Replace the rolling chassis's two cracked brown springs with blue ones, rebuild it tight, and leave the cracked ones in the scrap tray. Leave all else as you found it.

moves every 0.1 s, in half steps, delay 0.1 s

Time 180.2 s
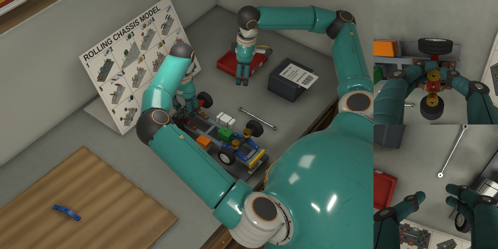C548 R542795570500600500481500402033t500474645i512524646m488524646e614752580 L492803538500600499423501564007t500513645i512495644m488482647e476740465

L506486503t500466477i500517491m500535481
L506482503
L506480503i500516491m500536481
Lt500468479i500512492m500536481
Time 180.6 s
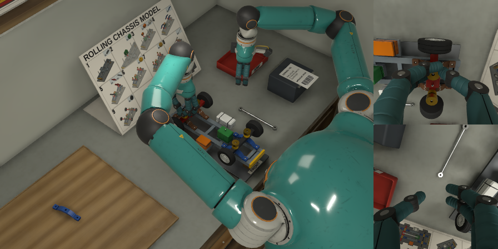C548 R542795570500600500481500402033t500474645i512524646m488524646e614752580 L492802538500600499423501564001t500512644i512506639m488481648e477740466

Li500507495
hold
Lt500473482i500508496m500532483
hold
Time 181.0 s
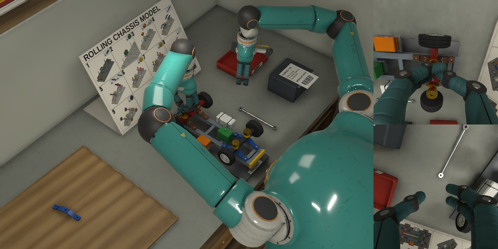C548 R542795570500600500481500402033t500474645i512524646m488524646e615752580 L493800539500600500423500564000t500506641i512507638m488488646e477739466

Li500507496m500528485
L501500492t500483489i500498500m500520490
Lt500503500i500482506m500502498
Lt500517503i500470508m500490500
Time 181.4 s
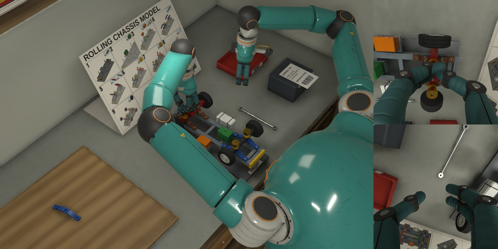C548 R542796570500600499481500402033t500474645i512524646m488524646e614752580 L493800539500600500423500564000t500506642i512506638m488488646e477739466

Lt500520504m500487501
Li500480505m500486502
Lt500507502i500486503m500494501
Li500495501
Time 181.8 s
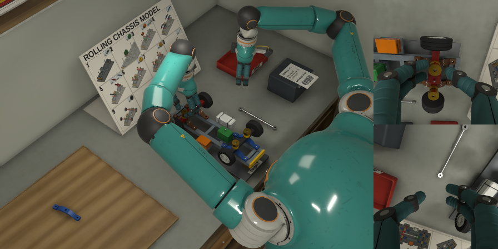C548 R542795570500600500481500402033t500474645i512524646m488524646e614752580 L493800538500600500423500564030t500525645i512479646m488476647e477739465

hold
hold
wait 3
L502504500
L502508500
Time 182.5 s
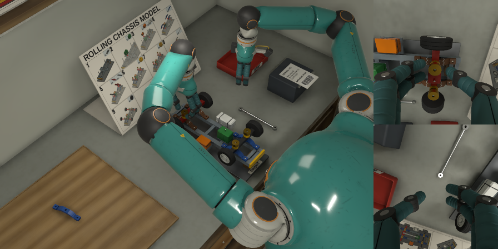C548 R542795570500600500481500402033t500474645i512524646m488524646e614752580 L493800538500600500423500564032t500525646i512476647m488476647e477739465

L500510500
L500510502
L500510500
L500508500
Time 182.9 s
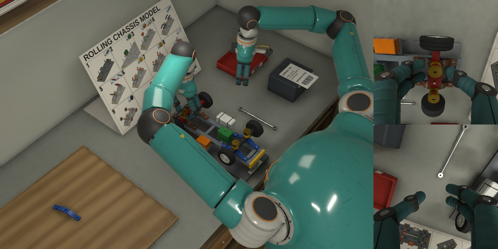C548 R542795570500600500481500402033t500474645i512524646m488524646e614752580 L493803538500600499423501564032t500525646i512476647m488476647e477740466

L500504500
L500502500
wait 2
Lt500495500i500505500m500504500
L498500500t500488500i500512500m500512500
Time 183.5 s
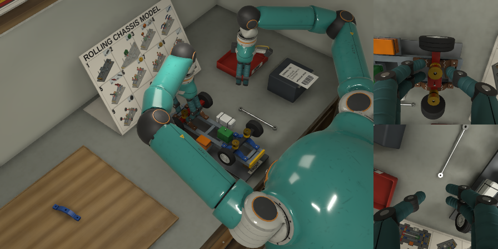C548 R542795570500600500481500402033t500474645i512524646m488524646e614752580 L493803538500600500423500564032t500525646i512476647m488476647e477741466

Lt500489497i500508498m500508498
Lt500497500i500503500m500502500
Lt500496498i500502499m500502499
L502500500t500483493i500512496m500513496
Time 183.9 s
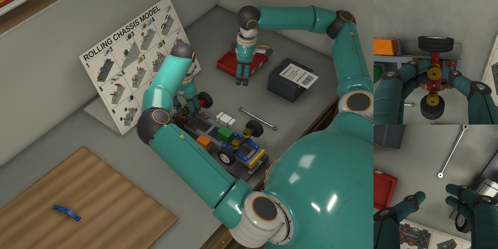C548 R542795570500600500481500402033t500474645i512524646m488524646e614752580 L493804538500600500423500564017t500517646i512484646m488482646e477741466

Lt500470484i500523490m500524490
Lt500463477i500528486m500529486
Lt500465478i500526487m500527487
Lt500470483i500521490m500523490
Lt500472484i500520491m500522490
hold
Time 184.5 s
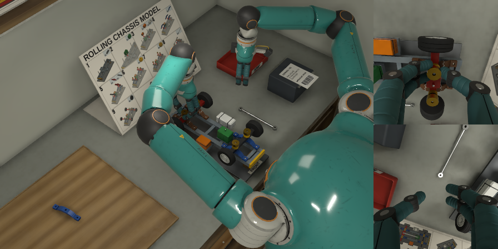C548 R542795570500600500481500402033t500474645i512524646m488524646e614752580 L493804538500600499423501564011t500515645i512487645m488485646e477741466

Li500519491m500521490
hold
hold
L502496500t500473485
L502494500
L502492502
L502490502
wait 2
L500490500
L500488500
L500486500
L500484500
hold
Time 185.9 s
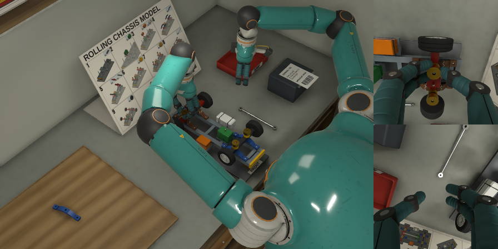C548 R542795570500600500481500402033t500474645i512524646m488524646e614752580 L493803538500600499423501564011t500514645i512487646m488485646e477740466

Lt500474486
hold
Lt500475486i500518491m500521490
L502490500t500471483i500522489m500525488
L502496502t500467479i500525487m500528485
L504500502t500466478i500526486m500529484
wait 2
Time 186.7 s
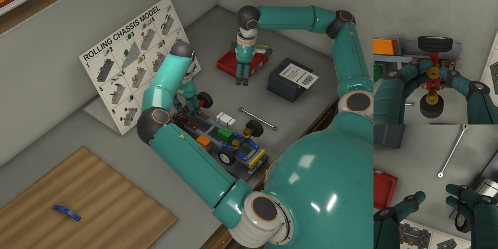C548 R542795570500600500481500402033t500474645i512524646m488524646e614752580 L493803538500600500423500563011t500514644i512487645m488485646e477740466

hold
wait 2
L504498502500494500500
L504498502500488500500
L504498502500484500500
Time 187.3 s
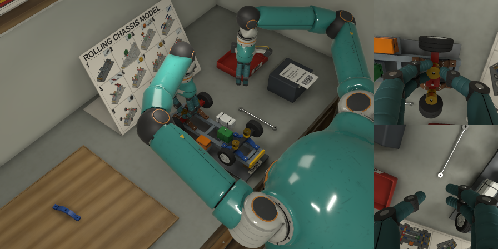C548 R542795570500600500481500402033t500474645i512524646m488524646e614752580 L493803538500600500421500561010t500513644i512487645m488485646e477740466

L502498502500484500500
L502500502500484500500
L502500502500482500500
L502498502500482500500
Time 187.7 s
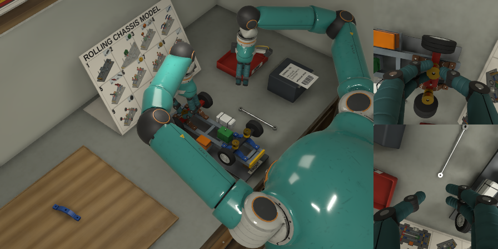C548 R542795570500600500481500402033t500474645i512524646m488524646e614752580 L493803538500600500414500551010t500513644i512488645m488484646e477740466

L502498502500482500500t500467479m500531483
hold
hold
hold
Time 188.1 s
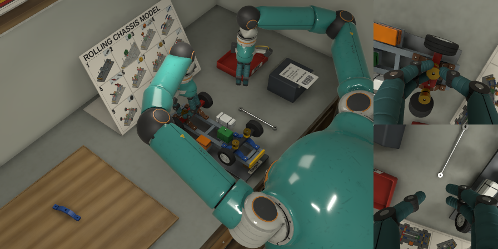C548 R542795570500600500481500402033t500474645i512524646m488524646e614752580 L492803538500600500410500543010t500513644i512489645m488484646e477740465

Lt500482491i500513494m500517493
Lt500501500i500501500m500501500
L504500504t500501500i500499500m500499500
Lt500503500i500498500m500498500
L502502504500498500500t500503499i500497499m500497499
Li500497499m500497499
